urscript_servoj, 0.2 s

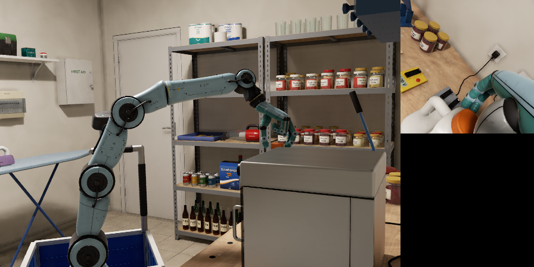R joints -90 10 7 66 -16 65 27, 286 689 285, 1 -2 -100, 41 91 -2, 57, tips 18 18 148, 28 93 149, 8 93 149, -12 48 76, -26 47 69. Camera 1584 50 470, -96 26 -10, 26 96 -3
servoj([-1.5714, 0.1704, 0.1187, 1.1587, -0.2845, 1.1303, 0.4668])
rq_move(128)
set_thumb([0.018, 0.018, 0.148])
set_index([0.028, 0.093, 0.149])
set_middle([0.008, 0.093, 0.149])
set_ring([-0.012, 0.048, 0.076])
set_little([-0.026, 0.047, 0.069])

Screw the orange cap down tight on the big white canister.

servoj([-1.4714, 0.1598, 0.1191, 1.1722, 0.0812, 1.0555, -0.1373])
rq_move(129)
set_ring([-0.012, 0.048, 0.077])
set_little([-0.026, 0.047, 0.070])
